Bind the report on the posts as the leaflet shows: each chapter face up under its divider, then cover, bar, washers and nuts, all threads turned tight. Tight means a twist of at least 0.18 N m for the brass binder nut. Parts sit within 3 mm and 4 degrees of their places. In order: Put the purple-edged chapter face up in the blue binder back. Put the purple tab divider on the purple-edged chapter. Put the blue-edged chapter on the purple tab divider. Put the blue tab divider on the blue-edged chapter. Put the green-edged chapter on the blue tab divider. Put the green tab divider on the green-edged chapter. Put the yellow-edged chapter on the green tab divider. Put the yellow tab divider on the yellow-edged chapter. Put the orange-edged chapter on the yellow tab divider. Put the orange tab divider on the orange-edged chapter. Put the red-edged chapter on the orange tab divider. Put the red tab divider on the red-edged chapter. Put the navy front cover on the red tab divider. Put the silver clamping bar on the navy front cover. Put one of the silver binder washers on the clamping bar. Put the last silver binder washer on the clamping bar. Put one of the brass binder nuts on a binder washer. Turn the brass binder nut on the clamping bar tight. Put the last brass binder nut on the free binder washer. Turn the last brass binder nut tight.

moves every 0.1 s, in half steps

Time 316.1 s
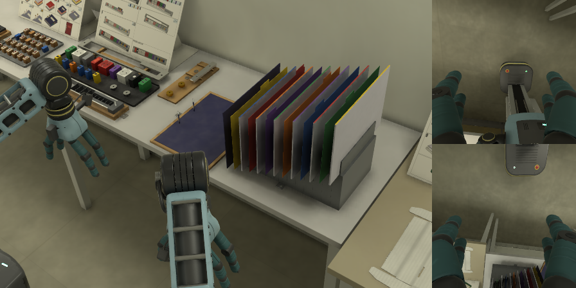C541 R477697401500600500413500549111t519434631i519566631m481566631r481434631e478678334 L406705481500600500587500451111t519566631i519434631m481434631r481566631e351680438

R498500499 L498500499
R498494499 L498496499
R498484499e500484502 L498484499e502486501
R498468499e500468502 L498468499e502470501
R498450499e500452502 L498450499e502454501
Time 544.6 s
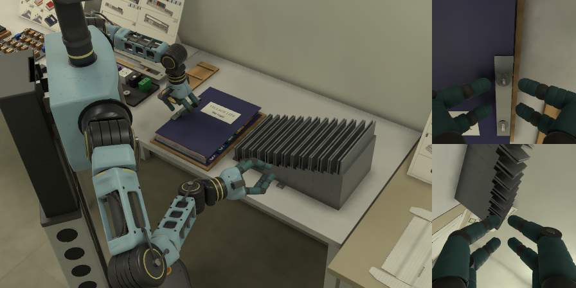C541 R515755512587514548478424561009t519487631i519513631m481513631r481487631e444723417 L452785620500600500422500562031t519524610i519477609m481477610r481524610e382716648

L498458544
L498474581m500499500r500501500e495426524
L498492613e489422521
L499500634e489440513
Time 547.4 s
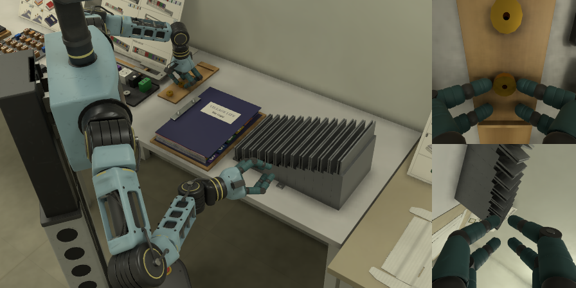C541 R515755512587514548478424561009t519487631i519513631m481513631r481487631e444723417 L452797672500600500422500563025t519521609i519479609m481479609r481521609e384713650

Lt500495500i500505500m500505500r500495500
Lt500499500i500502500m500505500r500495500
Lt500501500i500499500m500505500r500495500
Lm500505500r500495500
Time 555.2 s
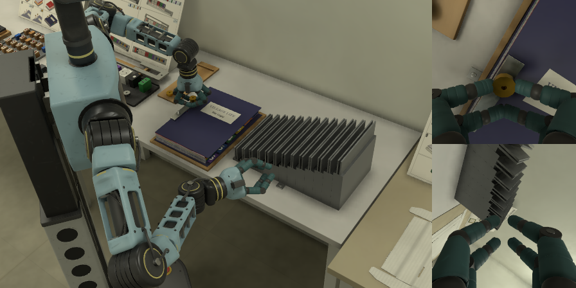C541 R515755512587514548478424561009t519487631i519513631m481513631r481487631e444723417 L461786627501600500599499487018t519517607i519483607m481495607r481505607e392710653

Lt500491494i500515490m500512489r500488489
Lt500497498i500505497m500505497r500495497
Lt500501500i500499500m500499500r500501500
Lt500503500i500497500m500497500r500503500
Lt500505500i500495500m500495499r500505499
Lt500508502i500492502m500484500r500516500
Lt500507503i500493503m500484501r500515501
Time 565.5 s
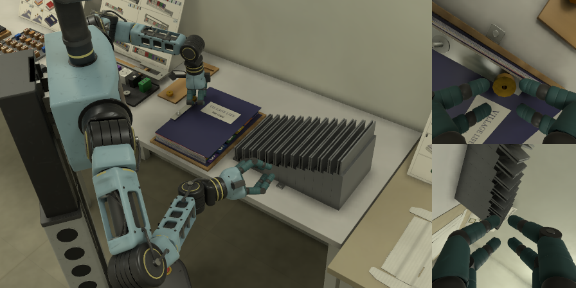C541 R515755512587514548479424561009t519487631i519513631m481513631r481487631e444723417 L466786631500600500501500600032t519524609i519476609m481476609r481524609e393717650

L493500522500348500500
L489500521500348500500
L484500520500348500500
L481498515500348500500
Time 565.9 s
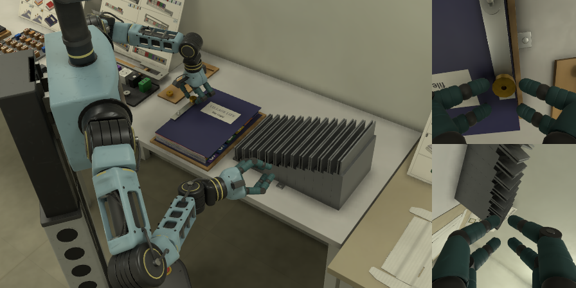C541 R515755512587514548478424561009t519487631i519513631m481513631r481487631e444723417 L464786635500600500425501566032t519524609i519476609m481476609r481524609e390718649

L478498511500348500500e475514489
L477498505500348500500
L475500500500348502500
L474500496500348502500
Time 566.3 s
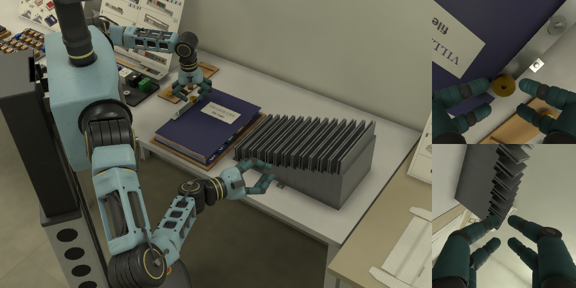C541 R515755512587514548478424561009t519487631i519513631m481513631r481487631e444723417 L461786636500600500401500486032t519524609i519476609m481476609r481524609e386720647

L475500491500346500500
L478500487500346500500
L481500482500348500500
L485500479500348502500
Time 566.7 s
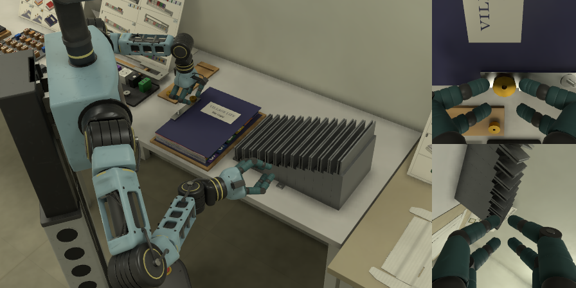C541 R515755512587514548478424561009t519487631i519513631m481513631r481487631e444723417 L457786634501600499446500416032t519524609i519476609m481476609r481524609e382726643

L490500476500348502500
L494500475500348502500
L500500473502348500500
L505498476502348500500
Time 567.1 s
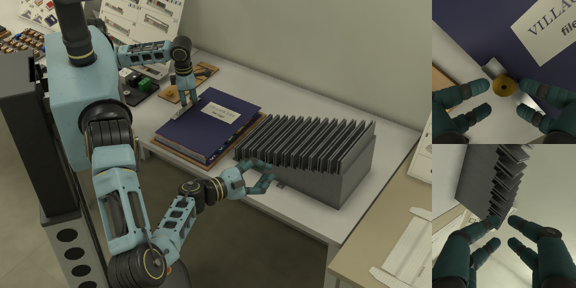C541 R515755512587514548479424561009t519487631i519513631m481513631r481487631e444723417 L457786630500600500529500404032t519524609i519476609m481476609r481524609e380736633

L509498477500348500500
L514498480500348500500
L513500485500374502500
L510500489500420502500
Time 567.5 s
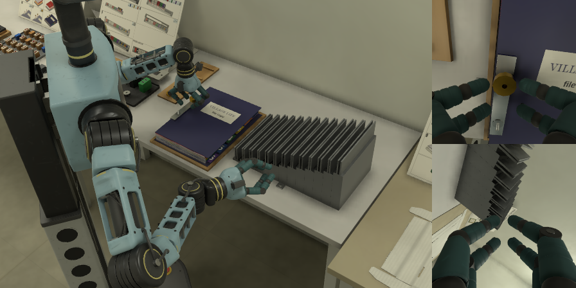C541 R515755512587514548479424561009t519487631i519513631m481513631r481487631e444723417 L459786627500600500589499454032t519524609i519476609m481476609r481524609e384747621

L503500495502462501500t500495500i500505500m500505500r500495500
hold
L498500500t500495500m500505500
Lt500495500i500505500m500505500r500495500
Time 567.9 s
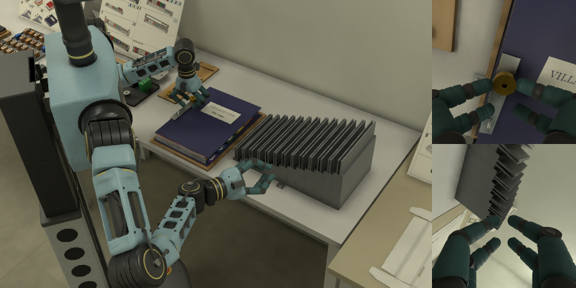C541 R515755512587514548479424561009t519487631i519513631m481513631r481487631e444723417 L459786627500600500593500463023t519520610i519480609m481481609r481519609e386748618

Lt500500499i500505500m500504500r500495500
Lt500496497i500506497m500506497r500495497
Lt500492493i500512491m500510492r500490492
Lt500488492i500515488m500513489r500488490
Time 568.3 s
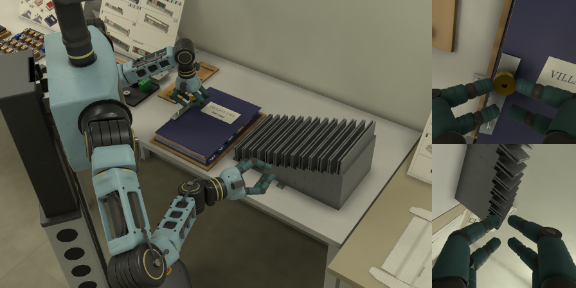C541 R515755511587514548478424561009t519487631i519513631m481513631r481487631e444723417 L459786627500600500593500463019t519518608i519482608m481489605r481512605e386748618

L497498503500526498500t500490494i500514490m500509493r500491494
L490498509500568498500t500489495i500515491m500506498
L485498514500610498500t500491496i500514492m500501502r500499502e472454564
L484498518500636500500t500492497i500512493m500499503r500501503e473440578
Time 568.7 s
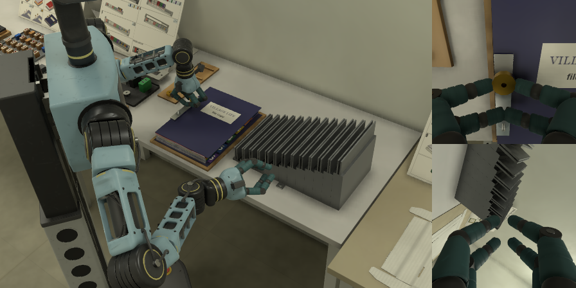C541 R515755511587514548478424561009t519487631i519513631m481513631r481487631e444723417 L458786628500600501572500431018t519517608i519482609m481494603r481507603e383745622

L487498522500646500500t500494497i500511494m500498503r500502503
L491498525498648500500t500495497i500509495m500497502r500503502
L498498525498648500500t500496498i500508496m500496502r500504502
L502498524498648500500i500507496m500496502r500504502
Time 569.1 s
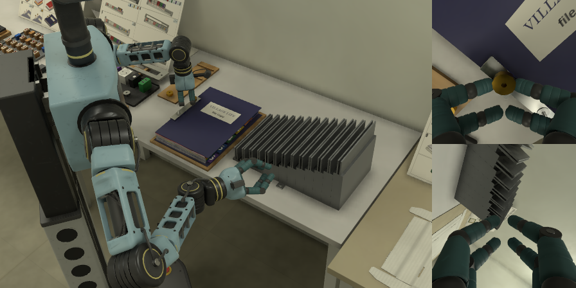C541 R515755512587514548478424561009t519487631i519513631m481513631r481487631e444723417 L456786632500600500498500400019t519518609i519482609m481491605r481510605e380735634

L507500523500650500500t500497499m500496502
L511500520500650500500t500496498i500507496m500498501
L514500517500650500500r500500499
L517498512500648500500t500495497i500508495m500501499r500499499
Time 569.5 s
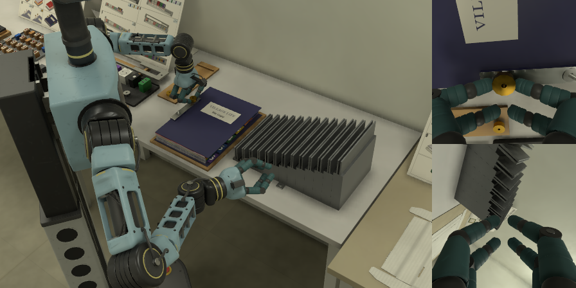C541 R515755512587514548478424561009t519487631i519513631m481513631r481487631e444723417 L458786635500600500425501434020t519518609i519481609m481488606r481512606e382725643

L520498508500648500500i500509495m500502499
L521500503500648500500i500509494r500499499
L522500499500648500500
L523498493500648500500r500499500
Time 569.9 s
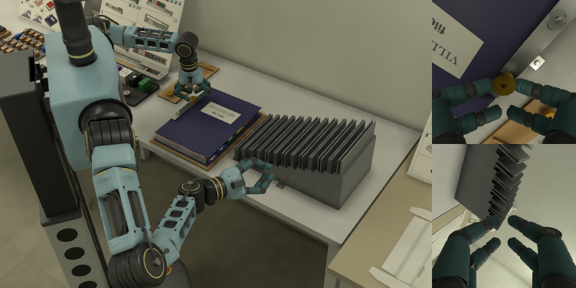C541 R515755512587514548479424561009t519487631i519513631m481513631r481487631e444723417 L462786636500600500401500511019t519518609i519482609m481490606r481511605e386720647

L520498489500650500500
L519498483500650500500i500509495
L514500480500650500500
L511500477500648500500
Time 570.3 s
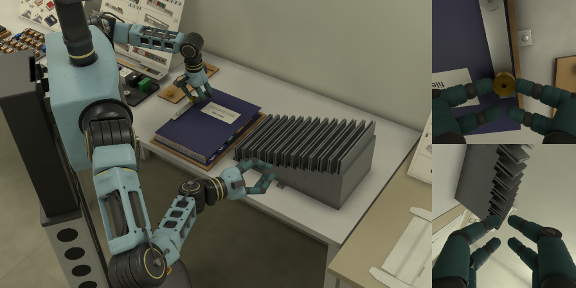C541 R515755512587514548479424561009t519487631i519513631m481513631r481487631e444723417 L465786634500600500441500581019t519518609i519482609m481490606r481510605e391718649

L506498474500648500500
L502498473500648500500
L496498474500650498500
L490500476500650498500t500495498i500508495m500499500r500501500
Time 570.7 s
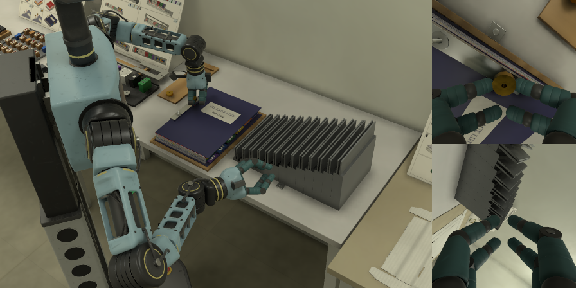C541 R515755512587514548479424561009t519487631i519513631m481513631r481487631e444723417 L466786630500600500520500598020t519518609i519482609m481490606r481510605e393717650

L486500477500650498500
L483500479500648500500
L478500485500648500500
L475500489500648500500
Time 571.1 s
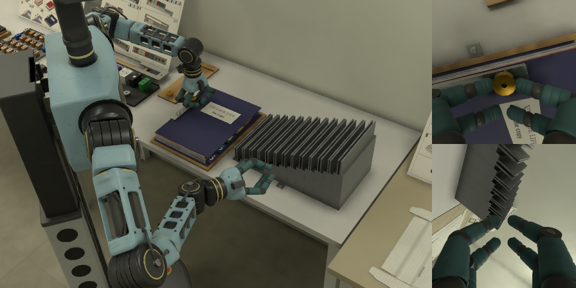C541 R515755511587514548479424561009t519487631i519513631m481513631r481487631e444723417 L464786627500600500586500552020t519518609i519482609m481489606r481511605e393714651

L476500493500636500500
L479500497500614500500i500509495m500501500r500499500
L484500500498582500500
L489500498498548500500
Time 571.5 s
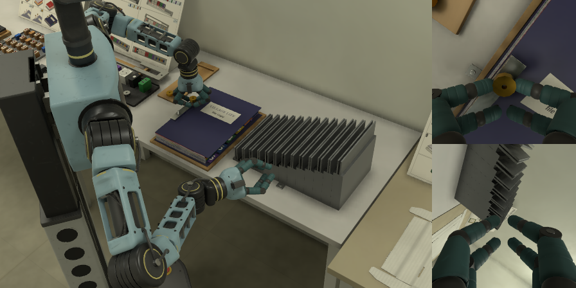C541 R515755512587514548478424561009t519487631i519513631m481513631r481487631e444723417 L461786627500600500600500493019t519518609i519482608m481490606r481511605e392710652

hold
hold
Lt500496498i500507496m500498501r500502501
Lt500498499i500504498m500496502r500504502
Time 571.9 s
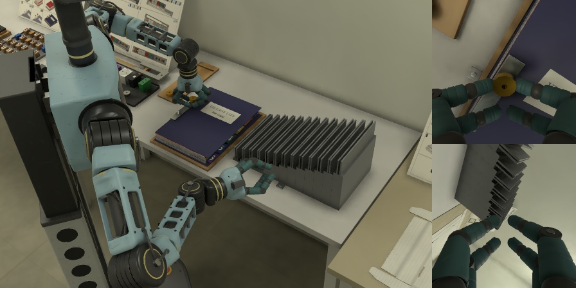C541 R515755512587514548478424561009t519487631i519513631m481513631r481487631e444723417 L461786627500600500599500488019t519518609i519482609m481490606r481511606e392710653

Lt500499500i500503499m500497502r500503502
Lt500499500i500501500m500501500r500499500
Lt500501500i500499500m500501499r500499499
Lt500503500i500497500m500499499r500501499
Lt500505499i500495499m500496499r500504499
Lt500506499i500493500m500490501r500510501
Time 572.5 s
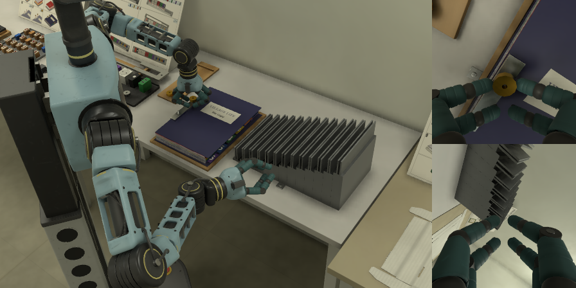C541 R515755512587514548479424561009t519487631i519513631m481513631r481487631e444723417 L461786627500600500599500488025t519521610i519480609m481487606r481513606e392710653

Lt500503499i500496500m500490502r500509502
Lt500501500r500508503
L500498500500492500500m500495502
L506498501500452500500
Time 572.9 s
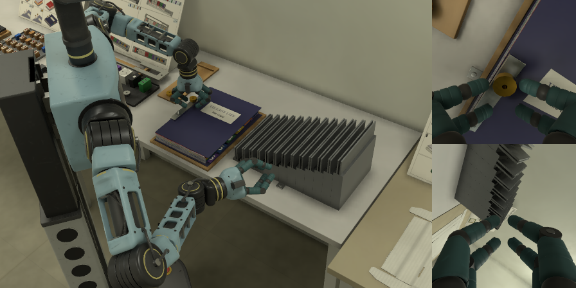C541 R515755512587514548478424561009t519487631i519513631m481513631r481487631e444723417 L461786627500600500599500488032t519524609i519476609m481478608r481523608e392710653

L515498501500406500500
L519498504500370500500
L520498508500354500500
L517498512502350500500
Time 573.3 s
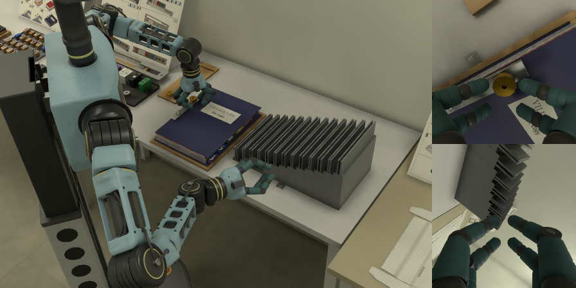C541 R515755512587514548479424561009t519487631i519513631m481513631r481487631e444723417 L464786627500600500588500547032t519524609i519476609m481477609r481523609e393713651

L514500517502348500500
L511500520500348500500e497526488
L507500521500348500500
L501500522500348500500
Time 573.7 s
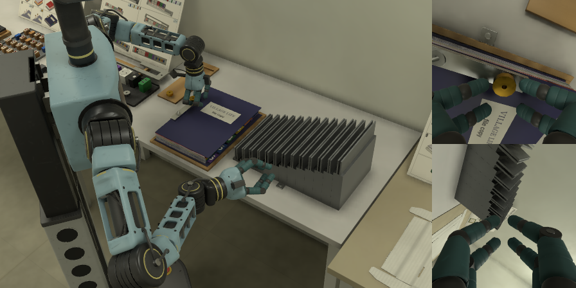C541 R515755512587514548478424561009t519487631i519513631m481513631r481487631e444723417 L466786630500600500522500598032t519524609i519476609m481477609r481524609e393717650

L495498524500348500500
L491498523500348500500
L486498520500348500500
L481500517500348500500
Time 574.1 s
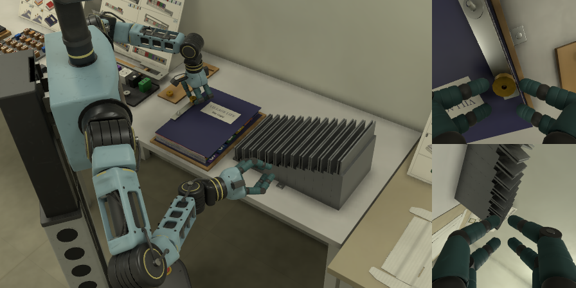C541 R515755512587514548478424561009t519487631i519513631m481513631r481487631e444723417 L465786634500600500441500580032t519524609i519476609m481477609r481524609e391718649

L478500513502346500500
L477500507500346500500
L476498504500348500500
L475498498500348500500e474522484
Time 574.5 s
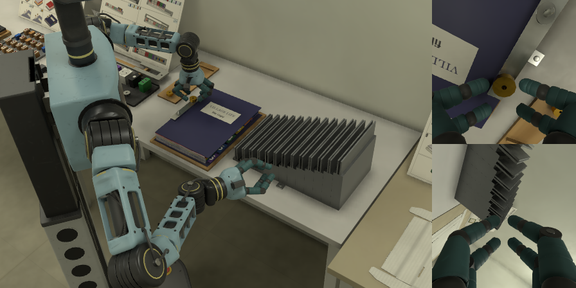C541 R515755512587514548478424561009t519487631i519513631m481513631r481487631e444723417 L462786636501600500400501507032t519524609i519476609m481477609r481524609e387719648

L474498494500348500500
L476500487500348500500
L479500482500348500500
L483500481500348502500
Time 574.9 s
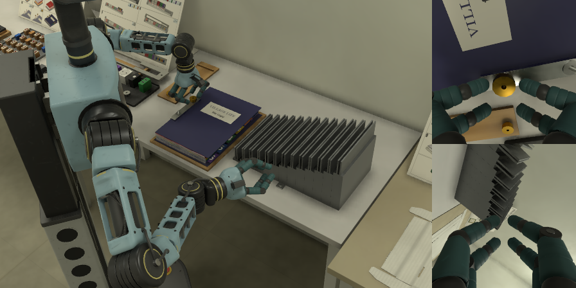C541 R515755512587514548478424561009t519487631i519513631m481513631r481487631e444723417 L458786634501600500429500429032t519524609i519476609m481477609r481524609e382724644

L487500478500348502500
L493500477500348502500
L498500474500348500500
L502500475500348500500
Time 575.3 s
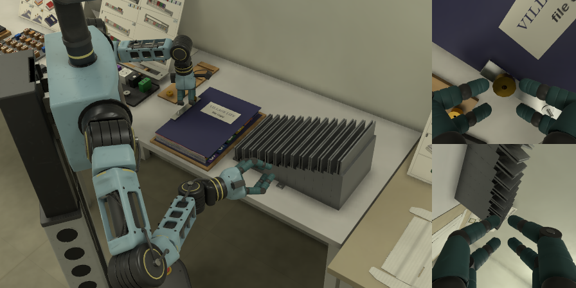C541 R515755512587514548479424561009t519487631i519513631m481513631r481487631e444723417 L457786631500600500508500400032t519524609i519476609m481477609r481524609e381734636

L507500476500348500500
L511500479500348500500
L514498482502356501500
L511500487502396501500
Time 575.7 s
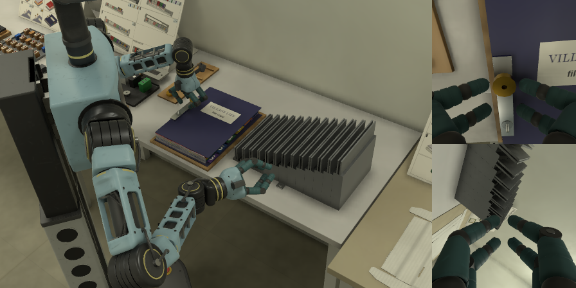C541 R515755512587514548479424561009t519487631i519513631m481513631r481487631e444723417 L459786628501600499580499440032t519524609i519476609m481477609r481524609e383745624

L506500492502442501500t500495500i500505500m500505500r500495500
L501500498
L498500500500494500500t500495500
Lt500495500i500505500m500505500r500495500
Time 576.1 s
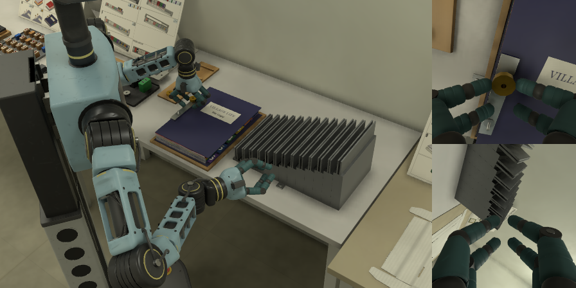C541 R515755512587514548479424561009t519487631i519513631m481513631r481487631e444723417 L460786627500600500593500463023t519520609i519480609m481481609r481519609e385748620

Lt500495500i500505500m500504500r500496500
Lt500498499i500503499m500503499r500497499
Lt500494495i500510493m500508494r500492494
Lt500490491i500515488m500513489r500487489
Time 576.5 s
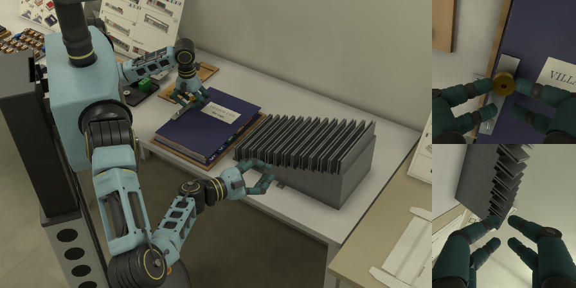C541 R515755511587514548479424561009t519487631i519513631m481513631r481487631e444723417 L460786627500600500593500463020t519518609i519482609m481485608r481515608e385748620

L496498501500508500500t500491493i500513490m500510492r500490492
L493498504500546500500t500491495i500513492m500506497r500494497e486478530
L485496508500590500500t500492497i500511494m500500503r500500503e477460553
L483498514500626498500t500493497i500510495m500498504r500502504e473444570
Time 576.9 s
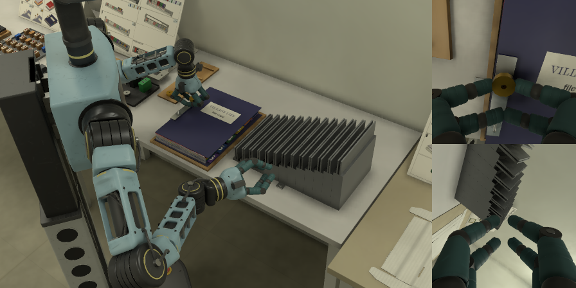C541 R515755511587514548478424561009t519487631i519513631m481513631r481487631e444723417 L459786627500600500583500445018t519517608i519482608m481493602r481507602e384745623

L484498518500642498500t500494497i500509495r500502503e476438573
L487498522500646498500t500495497i500508496m500497502r500503502e482434572
L491498523500648500500t500496498i500507497m500497502r500503502
L497498523500648500500t500497498i500506497m500496502r500504502
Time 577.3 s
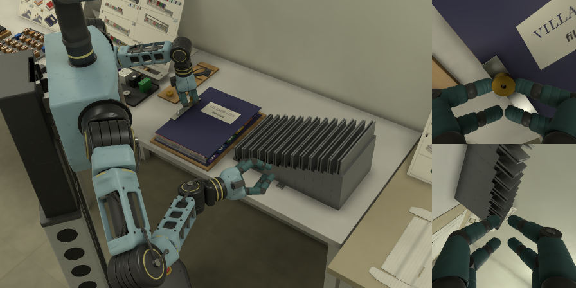C541 R515755512587514548478424561009t519487631i519513631m481513631r481487631e444723417 L457786630500600501518501402019t519517609i519482609m481491605r481509605e380735635

L502498524498648500500i500505497
L507498521498648500500
L511498520498646500500t500496498i500506496
L516498517500646500500t500495498i500508496m500501499r500499499
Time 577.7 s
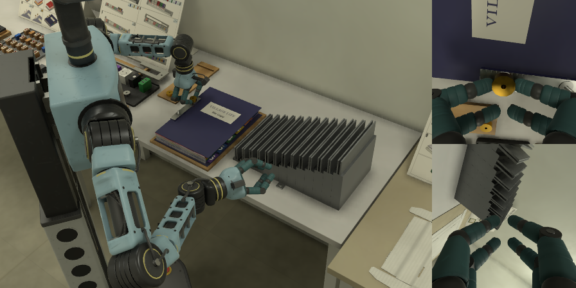C541 R515755512587514548478424561009t519487631i519513631m481513631r481487631e444723417 L458786634500600500440500420019t519517609i519482609m481488607r481512607e382725643

L517498512500646500500i500508495m500502498r500498498
L520498508500648500500t500495497
L521498503500648500500m500501499r500499499
L522500497500648500500
